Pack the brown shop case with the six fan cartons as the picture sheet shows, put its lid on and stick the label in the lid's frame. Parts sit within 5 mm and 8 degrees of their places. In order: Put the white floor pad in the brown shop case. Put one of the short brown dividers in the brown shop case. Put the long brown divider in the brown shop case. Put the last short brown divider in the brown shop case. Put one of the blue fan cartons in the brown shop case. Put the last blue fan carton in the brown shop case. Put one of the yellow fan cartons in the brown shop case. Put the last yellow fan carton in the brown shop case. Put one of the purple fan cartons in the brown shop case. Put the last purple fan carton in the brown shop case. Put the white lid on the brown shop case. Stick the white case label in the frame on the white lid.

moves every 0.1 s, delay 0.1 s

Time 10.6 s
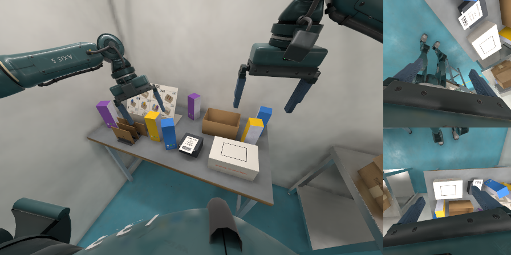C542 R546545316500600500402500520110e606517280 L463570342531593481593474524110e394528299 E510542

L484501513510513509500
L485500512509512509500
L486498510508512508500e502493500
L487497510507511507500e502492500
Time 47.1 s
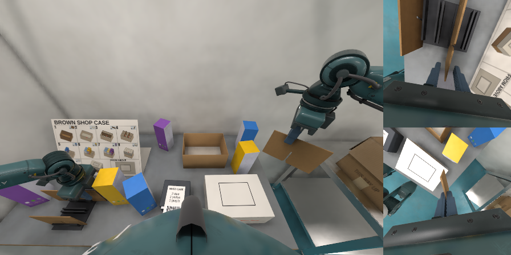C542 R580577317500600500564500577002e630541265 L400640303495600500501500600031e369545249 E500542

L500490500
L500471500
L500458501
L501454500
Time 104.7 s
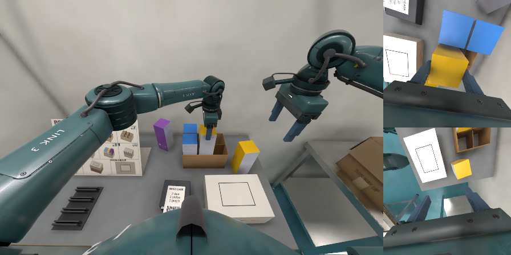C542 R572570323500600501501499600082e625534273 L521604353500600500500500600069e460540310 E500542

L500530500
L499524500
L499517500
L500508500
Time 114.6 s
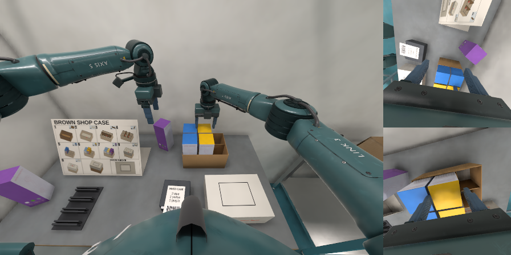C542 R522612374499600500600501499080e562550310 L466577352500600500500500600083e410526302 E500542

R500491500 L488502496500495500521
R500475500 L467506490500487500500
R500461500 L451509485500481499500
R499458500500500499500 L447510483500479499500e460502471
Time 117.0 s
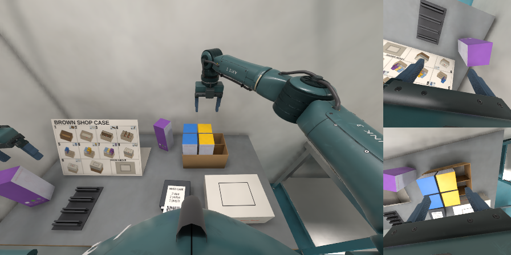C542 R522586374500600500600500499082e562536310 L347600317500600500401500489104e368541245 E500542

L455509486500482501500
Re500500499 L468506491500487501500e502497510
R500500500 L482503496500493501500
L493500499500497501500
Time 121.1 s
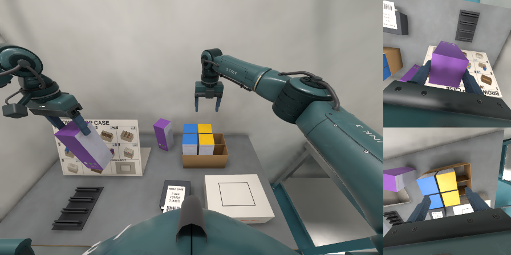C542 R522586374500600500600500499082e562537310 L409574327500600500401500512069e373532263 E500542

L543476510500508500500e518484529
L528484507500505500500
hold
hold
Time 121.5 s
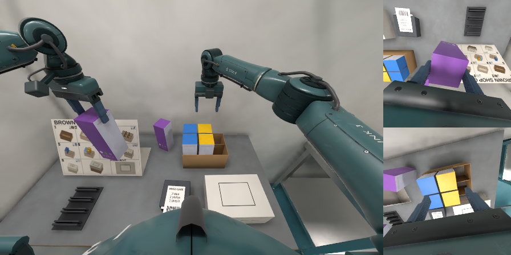C542 R522586374500600500600500499082e562537310 L426564331499600500403499523069e380526274 E500542

hold
hold
hold
B499500496
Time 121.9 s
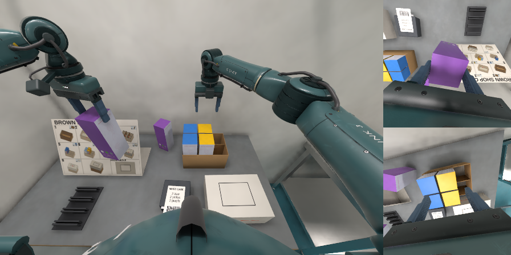C542 R522586374500600500600500499082e562537310 L426564331500600500403500523069e380526274 E500542

B495500484
B490499466
B486498450
B483498439
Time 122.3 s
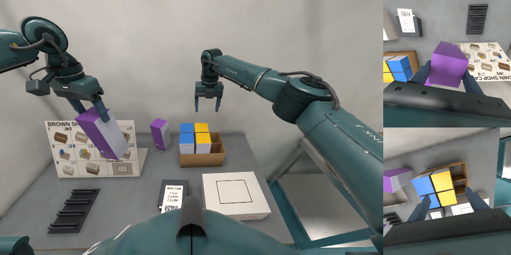C542 R522586374500600500600500499082e563537310 L426565331500600500403500523069e381526274 E500542

B481498433
B480498432
B482499437
B485499448
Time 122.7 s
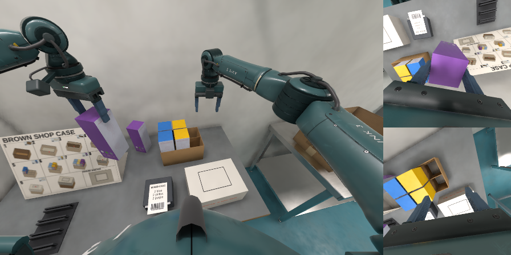C542 R522586374500600500600500499082e562537310 L426564331500600500403500523069e380526274 E500542

B490499463
B495499480
B498500489
B498499482
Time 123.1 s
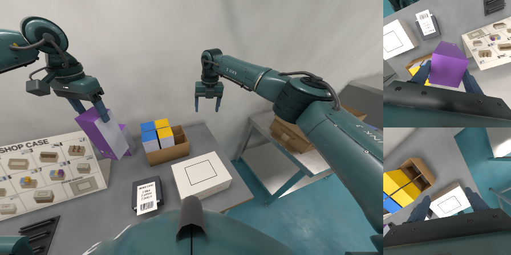C542 R522586374500600500600500499082e562537311 L426564331500600500403500523069e380526275 E500542

B496498466
B493497449
B492496437
L501499499 B491496432
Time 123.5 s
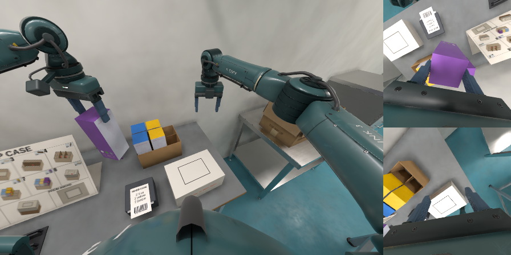C542 R522586374500600500600500499082e562537310 L426564331500600500403500523069e381526274 E500542

B491496433
B492497440
B494497452
B496498467
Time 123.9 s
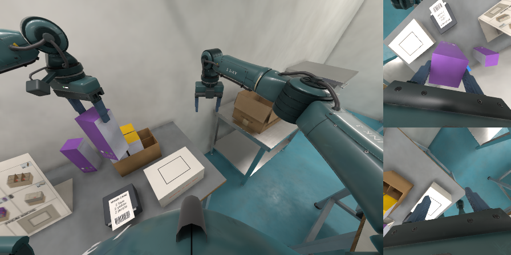C542 R522586374500600500600500499082e562537310 L426564331500600500403500523069e380526274 E500542

B498499485
hold
hold
hold
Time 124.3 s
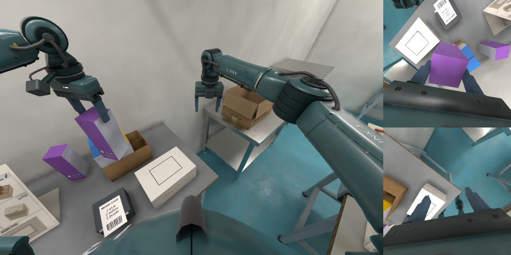C542 R522586374500600500600500499082e562537310 L426564331500600500403500523069e380526274 E500542

hold
hold
hold
L506498522500513500500
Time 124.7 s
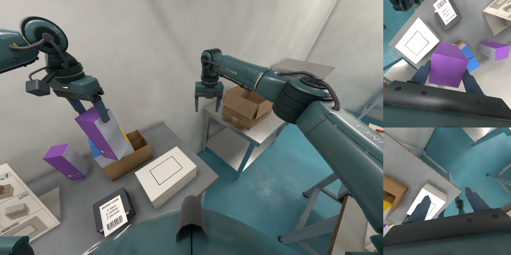C542 R522586374500600500600500499082e562537310 L426564331500600500403500523069e380526274 E500542

L513496545500525500500
L518496556500530500500
L517497556500530500500
L515504552501529500500
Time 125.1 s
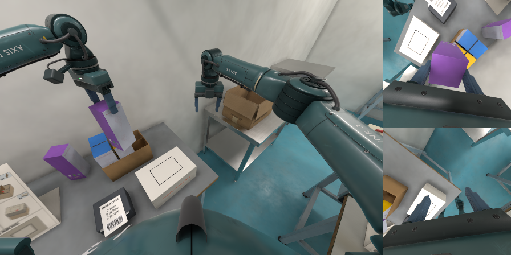C542 R522586374500600500600500499082e562537310 L431563346500600499413500549069e389524285 E500542

L513514546501526500500
L509533529501517500500
L504546512
L500542502500502500500
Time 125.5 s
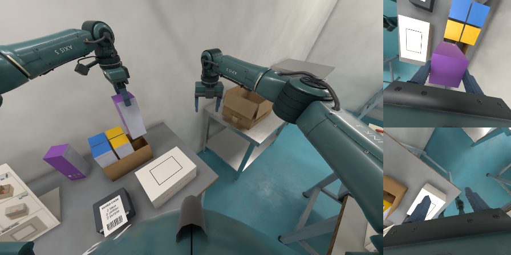C542 R522586374500600500600500499082e562537310 L436570364500600500435500576069e403527298 E500542

L499528499
L500513499e499502500
hold
hold
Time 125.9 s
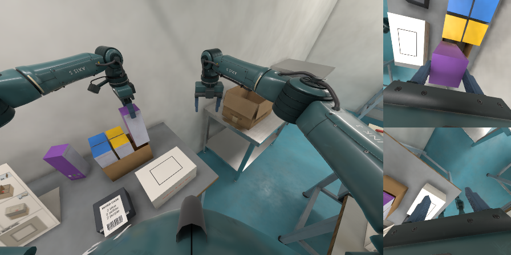C542 R522586374500600500600500499082e562537310 L436583364500600500436500577069e402532298 E500542

hold
hold
hold
L501499500
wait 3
L493503498
L487506497500500501500
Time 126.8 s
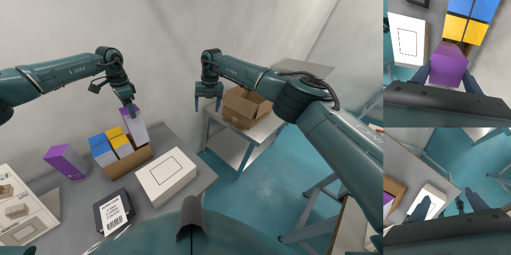C542 R522586374500600500600500499082e562537310 L436583364500600500437500577069e402532298 E500542

L489509498
L496510499
L500511499
L500511500
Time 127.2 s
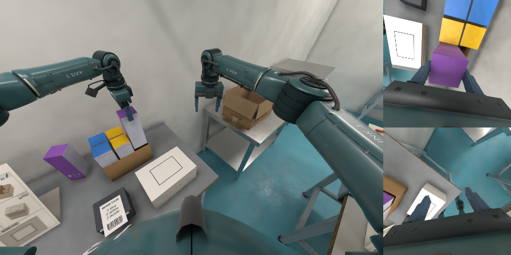C542 R522586374500600500600500499082e562537310 L433586364499600500437500577069e400533297 E500542

L502508500
L504505499
L504508499
L502516500
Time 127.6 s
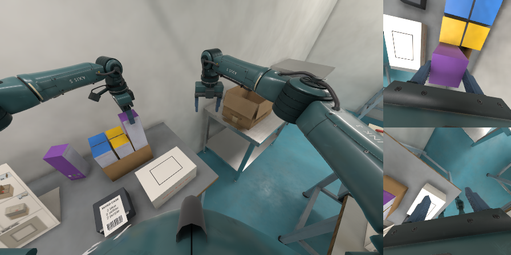C542 R522586374500600500600500499082e562537310 L433590363499600500436500577069e400535297 E500542

L501530500
L500540500
L500546500500500499500
L499544500
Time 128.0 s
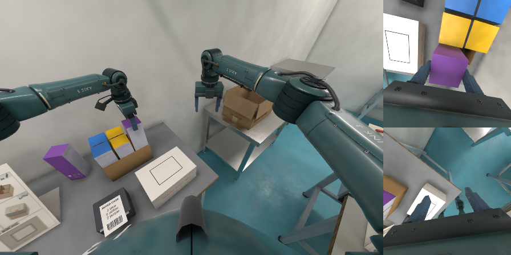C542 R522586374500600500600500499082e562537310 L434601363498600500436499577069e400540297 E500542

L500535500
L500524500
L501512500
L501504500
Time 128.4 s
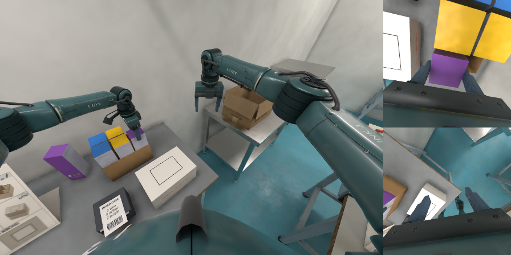C542 R522586374500600500600500499082e562537310 L433617363499600499436500577069e401547298 E500542

hold
hold
L501501500500500500514
L501501500500500500513
hold
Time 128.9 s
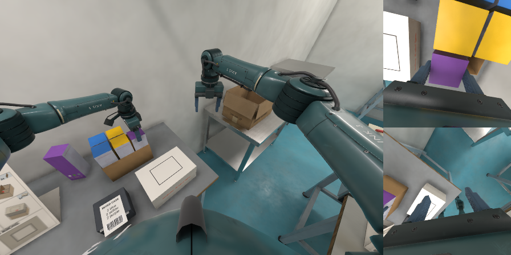C542 R522586374500600500600500499082e562537311 L433618364499600499436500577070e402547298 E500542

L499501500
L498489500
L496469499500501500500
L486461495500503500522
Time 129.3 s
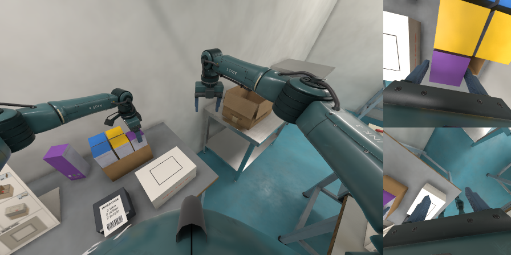C542 R522586374500600500600500499082e562537310 L433617363499600499436500577082e401547298 E500542

L469471490500505500500
L456486486500507500500
L451495484500508499500
L451498484500508499500e475496475
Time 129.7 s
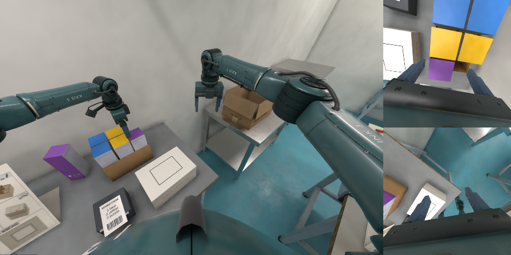C542 R522586374500600500600500499082e562537310 L422604360499600500441499581104e393541291 E500542

L451499484499508500500
L450499484500509500500
L450500483500509500500
L450499484500508500500
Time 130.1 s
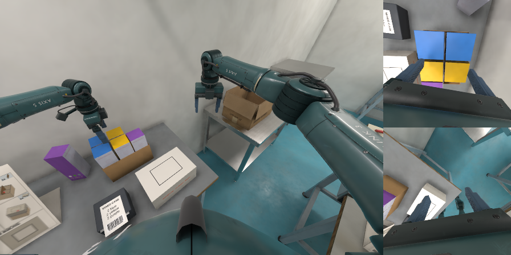C542 R522587374500600500600500499082e562537310 L401605353500600500452500588104e383541281 E500542

L451499484499508500500
L451499484500508500500
L450499484500508500500
L450498484500508500500
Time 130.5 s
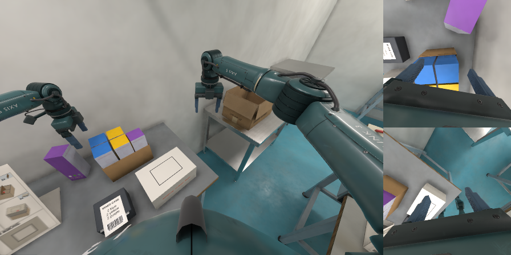C542 R522587374500600500600500499082e562537310 L380604346500600500463500593104e377542272 E500542

L452498485500508500500
L459499487500507500500
L471500491500505500500
L484500495500503501500
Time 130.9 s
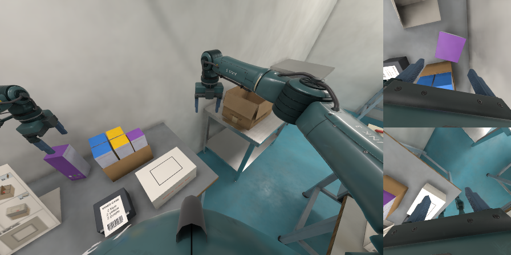C542 R522587374500600500600500499082e562537310 L360604340501600501474500597104e375542267 E500542

L494500498
hold
L500500500
hold
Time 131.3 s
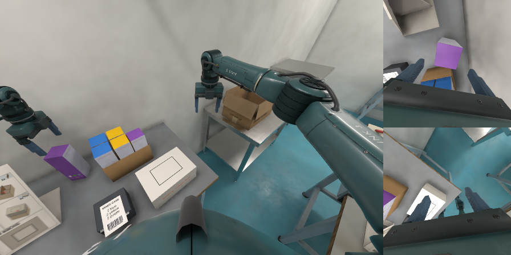C542 R522587374500600500600500499082e562537310 L356604339500600501477499597104e374542266 E500542

L497510499500500500490
L493528498500499500500
L492538498
L496534499
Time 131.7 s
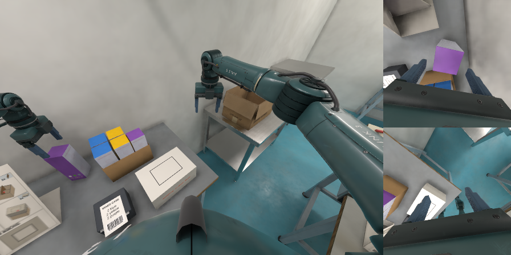C542 R522587374500600500600500499082e562537311 L354611338500600500476500597094e375544267 E500542

L500521500
L500509500500500500500
hold
hold
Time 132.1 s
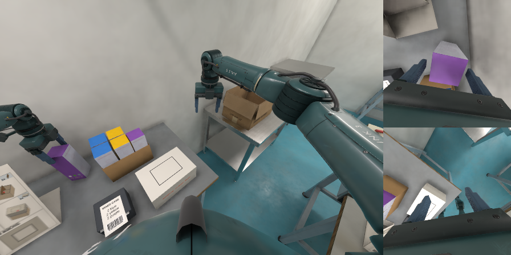C542 R522587374500600500600500499082e562537310 L353619338500600500476500597094e376547268 E500542

hold
L500499500500500500472
hold
hold
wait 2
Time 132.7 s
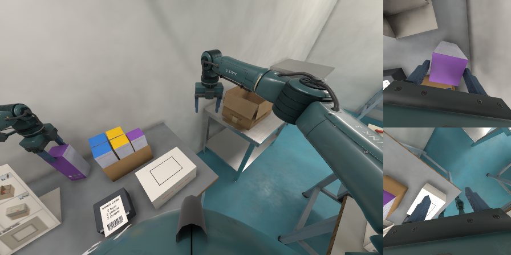C542 R522587374500600500600500499082e562537310 L353619338500600500476500597074e376547268 E500542

hold
L503489502500497500500
L508468506500492500500
L512452508500489500500
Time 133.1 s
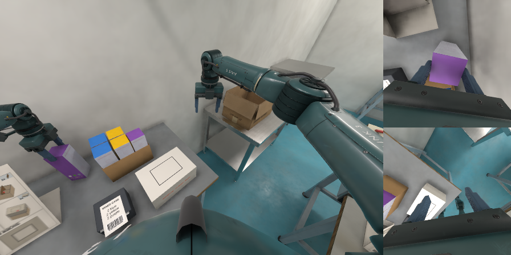C542 R522587374500600500600500499082e562537310 L354617338500600500474500597069e376547268 E500542

Re499500500 L514446509501488500500e500481501
L514447509500488500500
L514448509500488500500
L513449509500489500500
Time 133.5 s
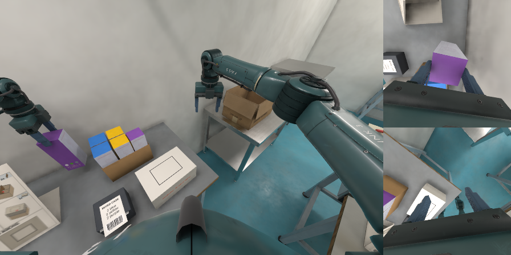C542 R522586374500600500600500499082e562537310 L359595342500600500458500591069e376539269 E500542

L513448509500489500500
L517450511500485500500
L523455515501480501500
L530465519501475501500
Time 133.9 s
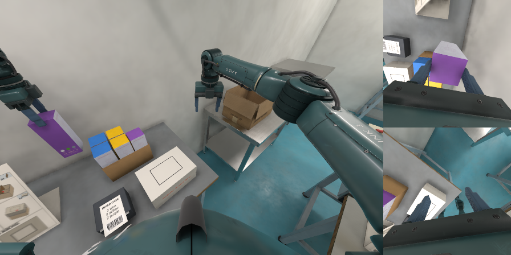C542 R522586374500600500600500499082e562537310 L365574346500600500442500582069e379532273 E500542

L536478523500470500500
L539489526500466500500
L540495526500465500500e522491524
L540497526501464500500
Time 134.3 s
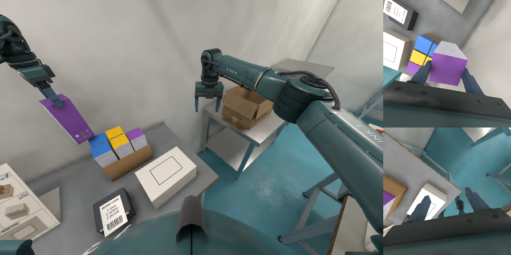C542 R522586374500600500600500499082e562537310 L380563355500600500414500550069e386527283 E500542

L540496526501464501500
L541497526501465501500
L541497526501465500500
L540496526501465500500
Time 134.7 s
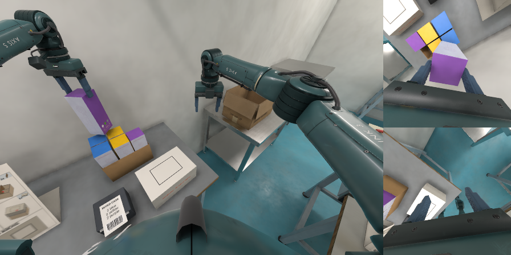C542 R522586374500600500600500499082e562537310 L397562366499600500400499501069e397524293 E500542

L540496526501465500500
L538502524500466500500
L535514522500469500500
L525529516500478501500
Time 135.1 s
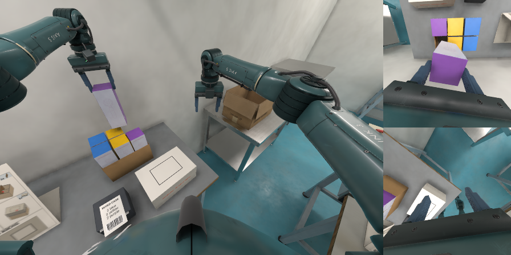C542 R522586374500600500600500499082e562536310 L414561376500600500412500452069e415523303 E500542

L512543508501490501500
L502543502
L498532499500500499500
L500517499
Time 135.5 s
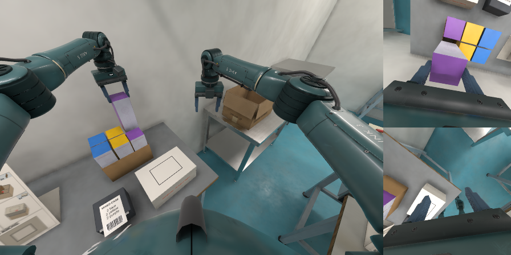C542 R522586374500600500600500499082e562536310 L420577381499600500424499435069e418531306 E500542

hold
hold
hold
hold
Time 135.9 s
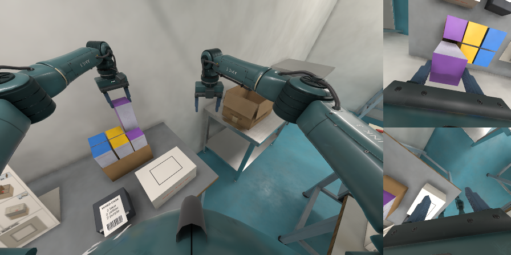C542 R522586374500600500600500499082e562537310 L420582381500600500424500435069e417533306 E500542

L501502494500501500500
L502505488500501499500
L501508489500501499500
L501510495
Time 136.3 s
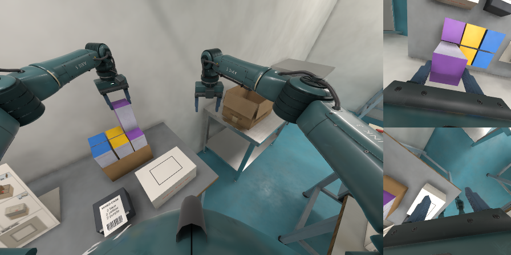C542 R522586374500600500600500499082e562537310 L421583378500600500423500436069e412533304 E500542

L501511499
L501511501
L500508503
L500505504
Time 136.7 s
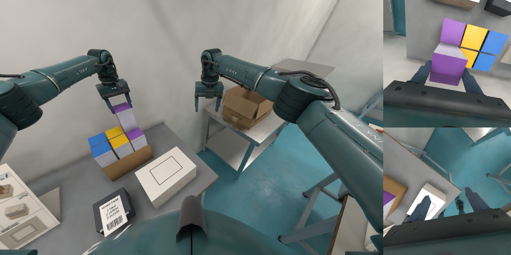C542 R522586374500600500600500499082e562536310 L421588377501600500423500436069e410535303 E500542

L500509503
L500516501
L500527500
L500535499
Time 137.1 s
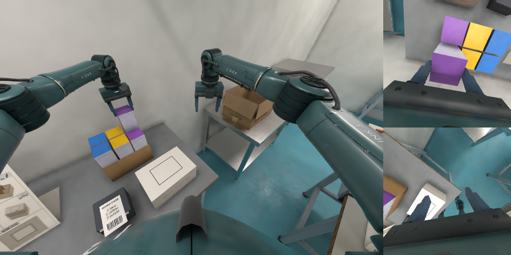C542 R522586374500600500600500499082e562537310 L421593378500600500423500436069e412538304 E500542

L500540499
L500538499
L500529499
L500519499
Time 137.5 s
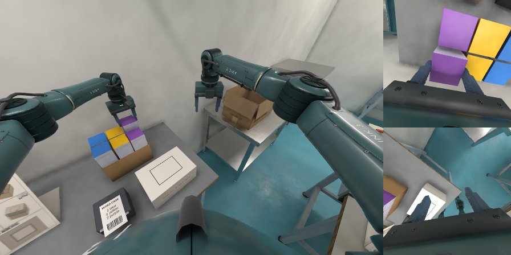C542 R522586374500600500600500499082e562536310 L421609378500600500423500436069e412545304 E500542

L501508500
L501502500
hold
hold
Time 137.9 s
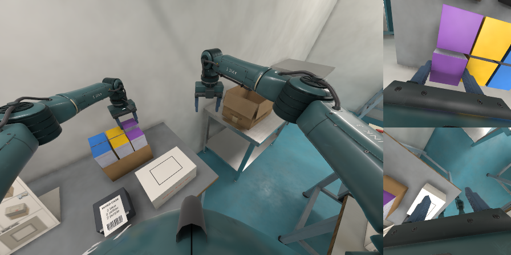C542 R522586374500600500600500499082e562537310 L421612378500600500423500436069e412547304 E500542

hold
L500501500500500499513
hold
L500501500500500500500
hold
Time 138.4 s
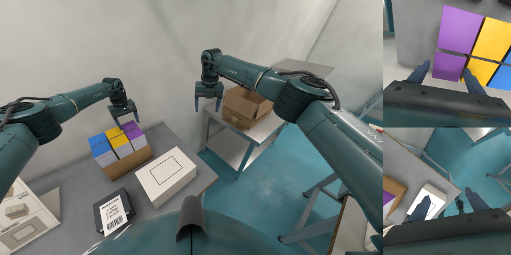C542 R522586374500600500600500499082e562537310 L421612378501600500423501436082e412548304 E500542

L504493497500503501500
L511479492500509501500
L522477486500517502500
L535489479499525504500
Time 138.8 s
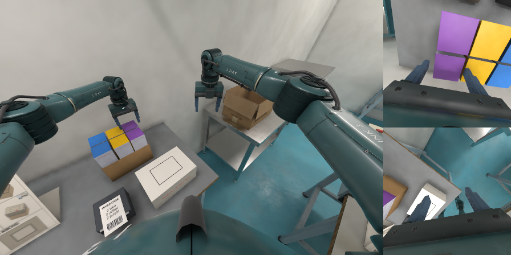C542 R522586374500600500600500499082e562536310 L423609376500600500419499441082e410545303 E500542

L543503473498531506500
L545507472498533506500
L544507473498533506500e504495502
L545507473498533505500
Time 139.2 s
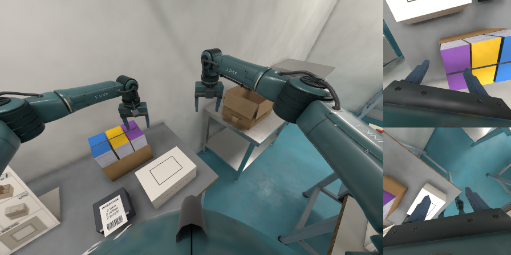C542 R522586374500600500600500499082e562537310 L440607366492600500403492479082e407543302 E500542

L546507473499533505500
L546508474499533505500
L545509475501532505500
L544513475502531505500
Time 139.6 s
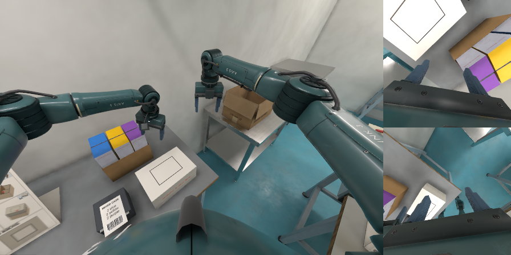C542 R522587374500600500600500499082e562537310 L459611355485599505405484527082e412542304 E500542

L544516476504531504500
L545518477504532503500
L545518476504532502500
L546518476504531502500
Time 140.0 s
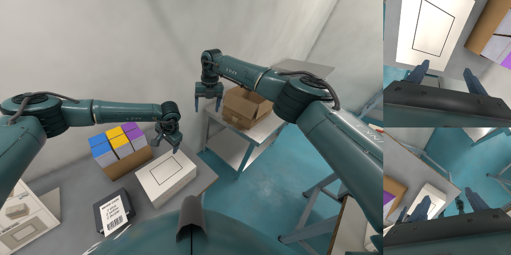C542 R522586374500600500600500499082e562537310 L478617345483597518429475565082e420544307 E500542

L546517476505531502500e528505507
L546517476505531503500e533503507
L546517476505531503500
L546517475504531503500
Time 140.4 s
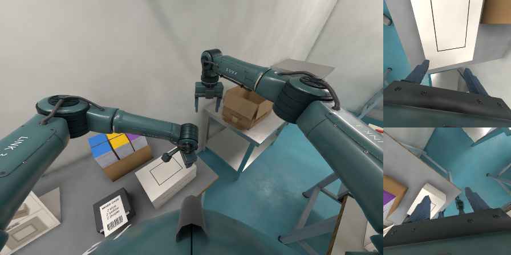C542 R522587374500600500600500499082e562537310 L497624335491595531466468588082e432546310 E500542

L536513481503524502500
L518506490502512500500
hold
L499500500500500500500
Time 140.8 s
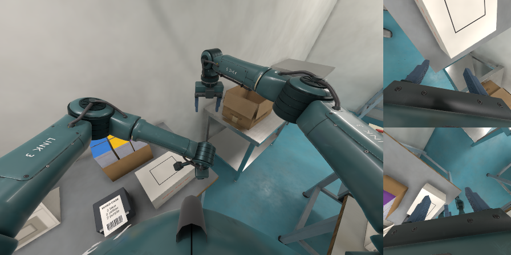C542 R522586374500600500600500499082e562536310 L511629327499593538498462593082e443549311 E500542

hold
hold
B500500503
B500500512
